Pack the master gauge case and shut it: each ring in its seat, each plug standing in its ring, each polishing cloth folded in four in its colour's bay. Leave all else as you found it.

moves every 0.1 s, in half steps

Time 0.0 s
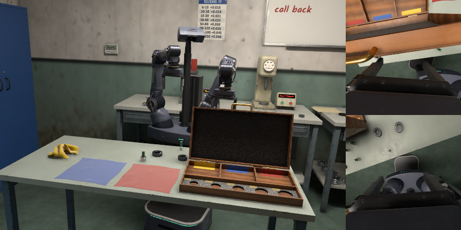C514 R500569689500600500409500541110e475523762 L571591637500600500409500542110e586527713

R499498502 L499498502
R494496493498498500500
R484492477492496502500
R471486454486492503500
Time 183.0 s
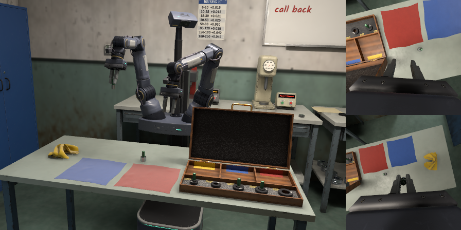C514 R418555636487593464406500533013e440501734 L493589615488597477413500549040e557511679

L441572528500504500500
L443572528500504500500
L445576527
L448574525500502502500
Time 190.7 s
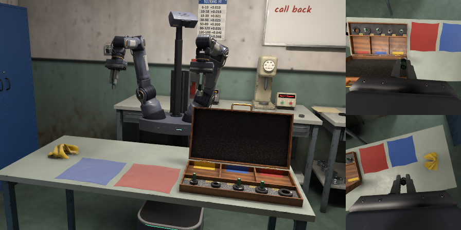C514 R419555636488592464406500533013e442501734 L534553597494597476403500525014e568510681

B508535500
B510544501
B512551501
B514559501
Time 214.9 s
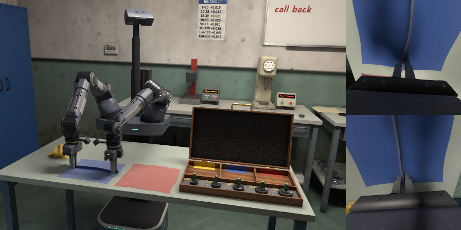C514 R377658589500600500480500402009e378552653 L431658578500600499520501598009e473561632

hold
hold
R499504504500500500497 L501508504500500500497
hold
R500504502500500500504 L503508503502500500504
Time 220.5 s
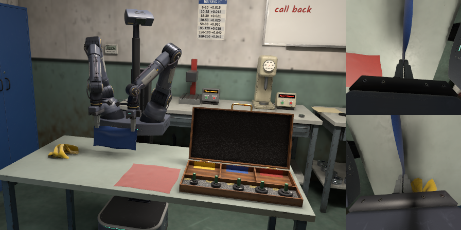C514 R392622651500600500480500402002e377505701 L446622641500600500520500598002e497512670

hold
R498508500502500500500 L500506498502500500500
R497518497504500499500 L499516494504500499500
R498528490506500499500 L497530488506500499500
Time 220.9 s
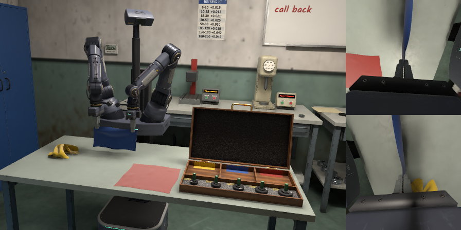C514 R391624650501600501480502402002e378505699 L446624641501600501520499598002e496513668

R497534486508500498500 L496534484506500499500
R498532482510500498500 L495534481508500498500
R495526481510500498500 L495526479510500498500
R495518479510500498500 L497520478512500499500
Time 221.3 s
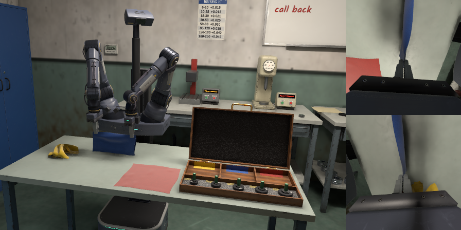C514 R391630647502600508481508402002e379510690 L445631636502600507520493598002e493519660

R494516475510500498500 L496516476512500499500
R494516473510500500500 L496514474510500498500
R494518475512500499500 L496514472510500498500
R494518475512500497500 L496516474512500497500
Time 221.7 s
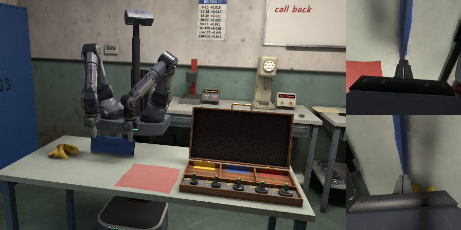C514 R390634641503599516481516403002e379515681 L444634631503599516520484597002e492525653

R494518477512500497500 L494518477512500497500
R494520477512500497500 L494520477512500497500e491542463
R496520476512500497500 L496520474512500497500
R494520477512500497500 L496520474512500497500
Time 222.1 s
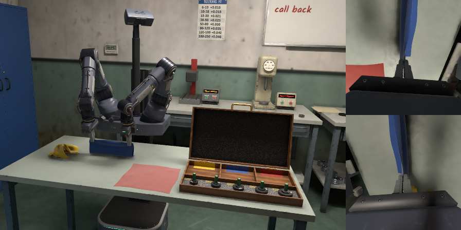C514 R389638635505597525481525405002e378522673 L443638625505597524519475595002e490532646

R495520479512500499500 L494520477512500497500
R493522479512500497500 L495520479512500497500
R494522477512500497500 L497520478512500497500
R494520477512500497500 L494520477512500497500
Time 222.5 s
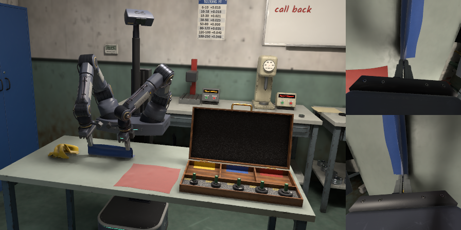C514 R387643630507594533482534408002e378530665 L442643620506594533519467592002e487541640

R494518477512500499500 L494522475512500497500
R494520477512500497500 L494522475512500497500
R495520479512500497500 L496520476512500497500
R495520479514500497500 L495520479512500497500
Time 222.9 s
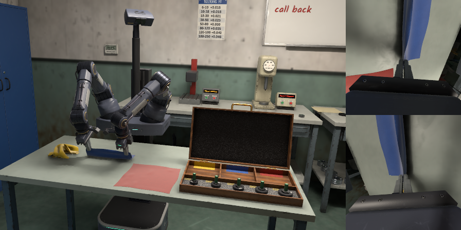C514 R386647625508591542482542411002e377540659 L441647614508591541518458589002e483550635

R496520476512500499500 L495520479512500497500
R496520476512500499500 L495520479512500497500
R495518479512500497500 L495518479512500497500
R495516479510500498500 L495516479510500498500
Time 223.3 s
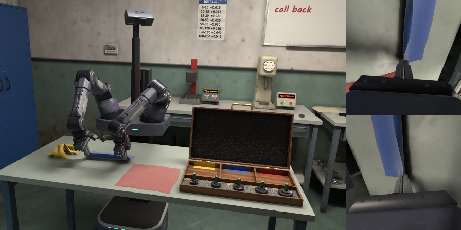C514 R386651620509586550483551416002e377552653 L440652609510586549517450585002e478561632

R495512479506500499500 L495512479506500499500
R496508482 L498508482
R497506486 L499504486
L499502494500500500500
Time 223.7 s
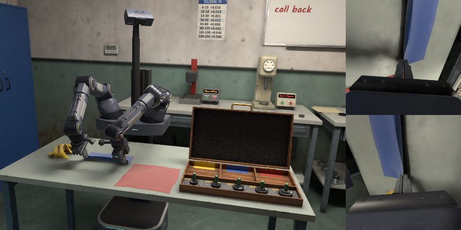C514 R385654616510585552483553417002e377559650 L439654605510585552517447583002e474567631

hold
hold
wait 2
R500498502500500500516 L500498502500500500516
hold
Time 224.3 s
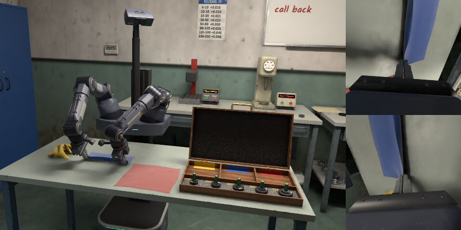C514 R385654615510585552483553417002e377559650 L439654605510585552517447583002e474567630

hold
hold
hold
hold
R500498498 L500498498
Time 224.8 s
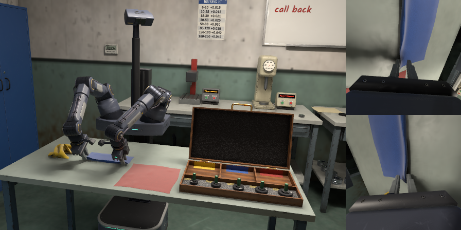C514 R385654615510585552483553417018e377559650 L439654605510585552517447583018e474567630

R498496492 L500496492
R497494488 L499494486
R497494486 L496494484
R497494486 L496494484
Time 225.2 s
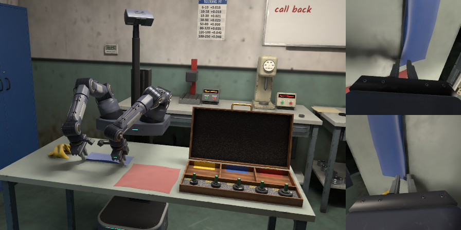C514 R384653613510585552483553417018e377561650 L439653602510585552517447583018e472569630

R497494486 L497494486
R495488489496500501500 L498486490496500501500
R494478493490500502500 L497474495488500503500
R490462500482500504500e502440518 L496458499481500505500
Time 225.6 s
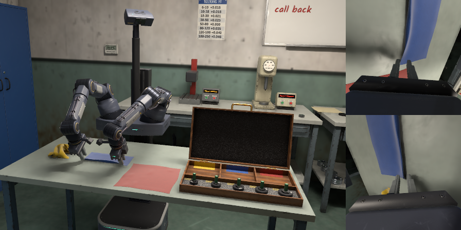C514 R383651610510586550483551416018e377561650 L438651599510587549517450585018e472568631

R484448504474500504500e502412533 L493444504470500505500
R480438509472500503503e490404544 L489446507472494503505
R473436515473502500500e477404551 L486458511480482501500
R465442525476502495507e468414555 L485478514489472498504
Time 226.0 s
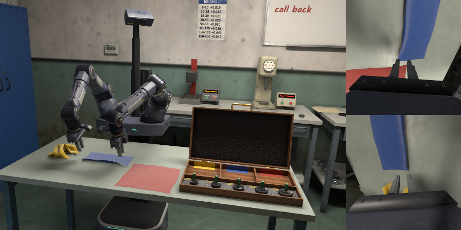C514 R379639611508594533482534408020e375541658 L436641600506594533513466593023e477552635

R457446535478502493500 L485486514491466496500
R455446544479502491504 L485488514493464496500
R455444544479502491500 L485486516493464496500
R455442544479502489505 L483488516493464496503
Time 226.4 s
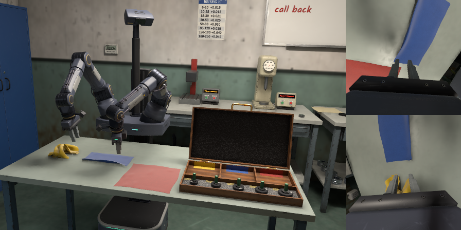C514 R370628619514597518482520404029e366525672 L433638603501596529489471595022e478546638

R455442545479502489500 L482488519493466496500
R456442547479502491504 L482490519493466496506
R454440548479502491500 L482490519493466496500
R459448543482502492500 L482490519493466496500
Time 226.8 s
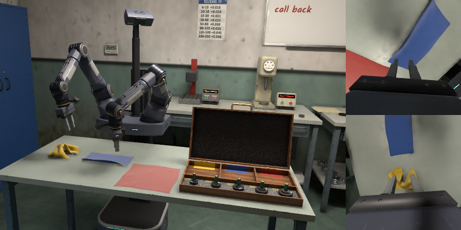C514 R361616628522598502482507402038e357514691 L429637606498597524465477591028e477540641

R467458533486502493500 L482490519493464496500
R480474519491500496500 L482490519493464496504
R492488508 L484490518493466496500
R500496502500500500505 L484488518493466496500
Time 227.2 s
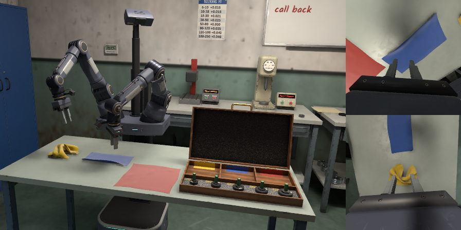C514 R355611632525597495481500402038e354511700 L425635610496598518442483580032e475534645

L484488518493466496500
L482488519493464496504
L482488519493464496500
L484490520492466494500
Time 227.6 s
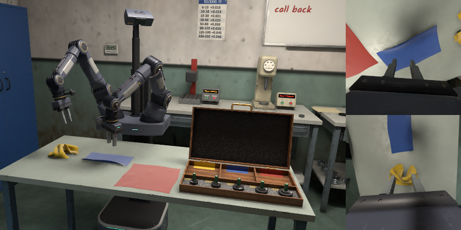C514 R356611632525597495481500402043e354511700 L421633613496599511423489563036e471529649

R500498502500500500497 L484490518492466494500
L484488518493466496505
L484488518493464496500
L484490520493464496500
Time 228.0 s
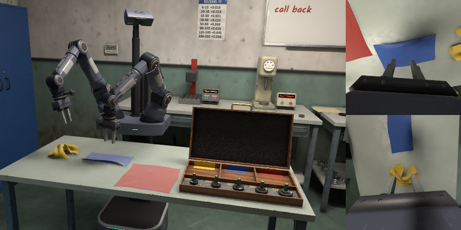C514 R355611632525597496481500402040e354511700 L417631617498600505410496542041e466525654

L484488520493466496500
L486490518493470496503
L489492513495476497500
L494496510498484499500
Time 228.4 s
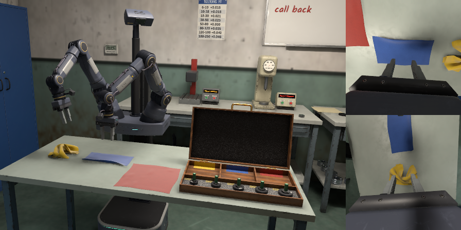C514 R355611632525597496481500402040e354511700 L413629620500600500402500522044e461522659

hold
hold
hold
L500508502
L501520504
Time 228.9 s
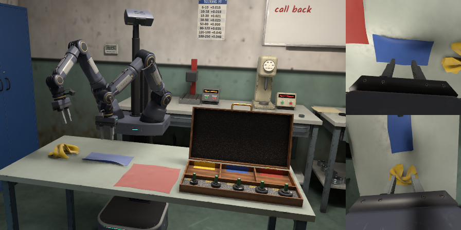C514 R355611632525597495481500402040e354511700 L413629620500600500402500519044e460522660

L503536503e492518483
L504544501498498500500e489522480
L503550503e485526481
L501550506
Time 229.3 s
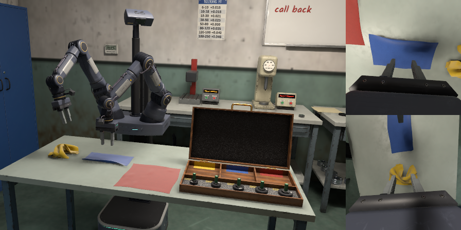C514 R355611632525597495481500402040e354511700 L413638621500600500402500518044e458526657

R502498501 L501550506
L503548505
L505548505
L505546505500498500500
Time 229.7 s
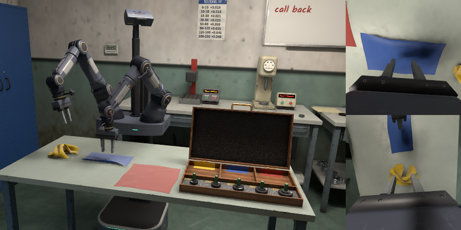C514 R355611632525597495481500402040e354511700 L413649622500600500402500518044e454531653

L503538505
L501526504
L501518504
L502514501
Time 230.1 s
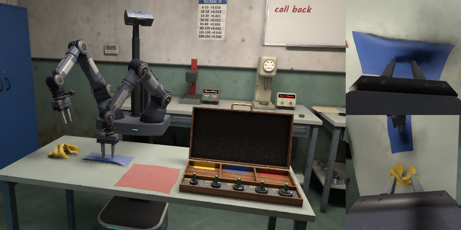C514 R355611632525597495481500402040e354511700 L414655622500600500402500517044e452534651

L502510501
L502508500
L500508500
L500506500
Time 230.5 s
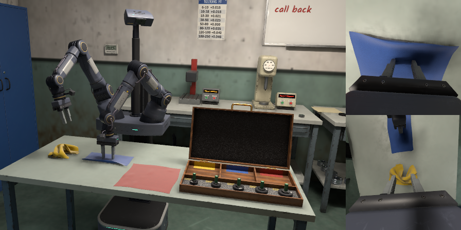C514 R355611632525597495481500402040e354511700 L414658622500600500402500517044e451536651

hold
L502502501500500500493
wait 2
L502502501500500500504
hold
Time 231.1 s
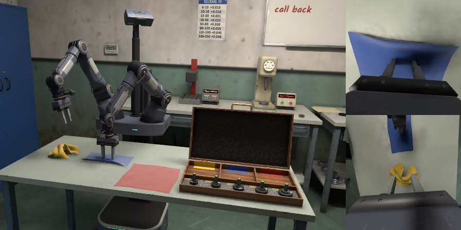C514 R355611632525597495481500402040e354511700 L414658622500600500402500517038e451536650

hold
L502502501500500500494
hold
hold
hold
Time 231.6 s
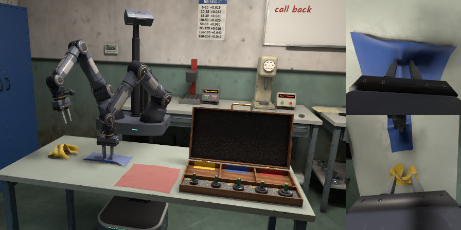C514 R355611632525597495481500402040e354511700 L414658622500600500402500517032e451536650

hold
hold
L502502501500500500494
hold
L502502501500500500494
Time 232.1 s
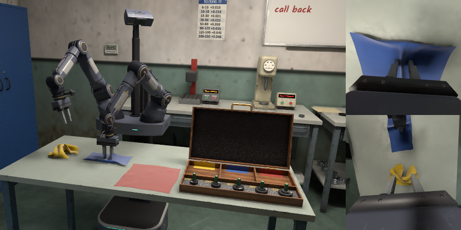C514 R355611632525597495481500402040e354511700 L414658622500600500402500517027e451536650

hold
L500502502498500500494
hold
L503502503500500500500
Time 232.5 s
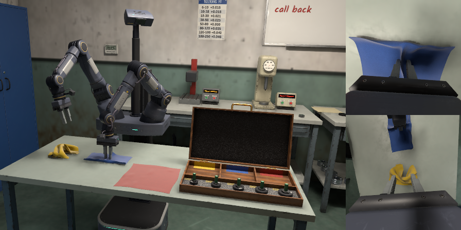C514 R355611632525597495481500402040e354511700 L413658622500600499402500517015e451536651

hold
L502502501500500500495
hold
hold
hold
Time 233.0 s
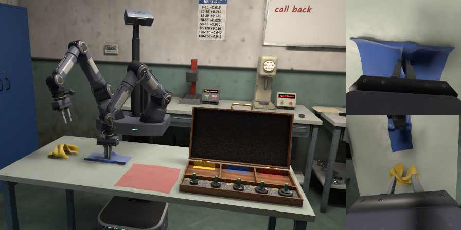C514 R355611632525597495481500402040e354511700 L413658622500600499402500517011e451536651

L503502503500500500496
hold
hold
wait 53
L500496502
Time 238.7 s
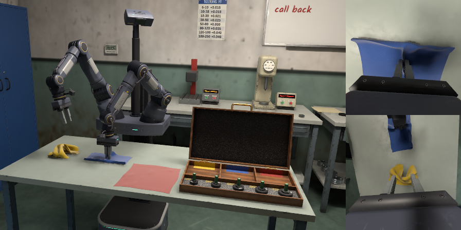C514 R355611632525597495481500402040e354511700 L414658622500600499402500517005e451536651

L500488502
L500478502500500500495
L501472504
L500470502
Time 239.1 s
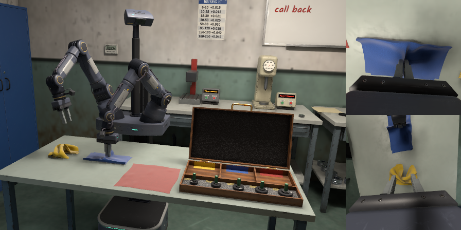C514 R355611632525597495481500402040e354511700 L413654622500600499402500517002e452534652

L502470501
L502470500
L502472501
L502472501
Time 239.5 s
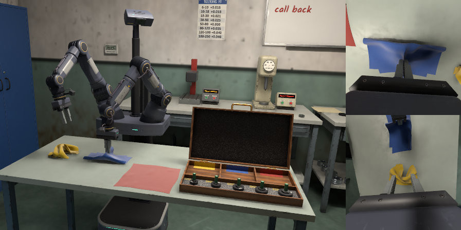C514 R355611632525597495481500402040e354511700 L413648622500600499402500517002e454530654

L502472501
L502476501
L500484502
L500490502
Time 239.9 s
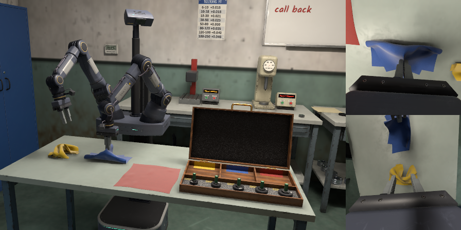C514 R355611632525597496481500402040e354511700 L413644622500600499402500517002e456528655

hold
hold
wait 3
L504500501
hold
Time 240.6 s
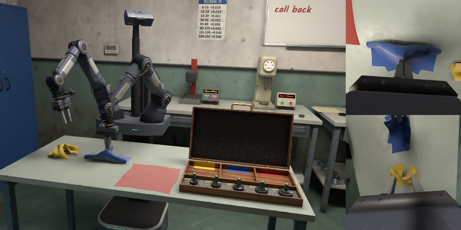C514 R355611632525597495481500402040e354511700 L413643622500600499402500517002e456528656

hold
hold
L502504501
L502512501
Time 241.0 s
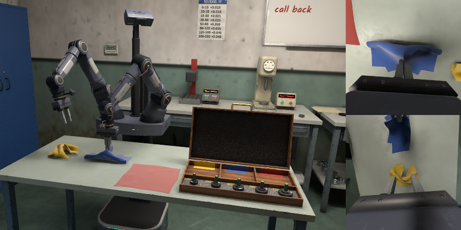C514 R355611632525597495481500402040e354511700 L414644622500600499402500517002e456528655

L502520501
L502526501
L500530502
L500528502
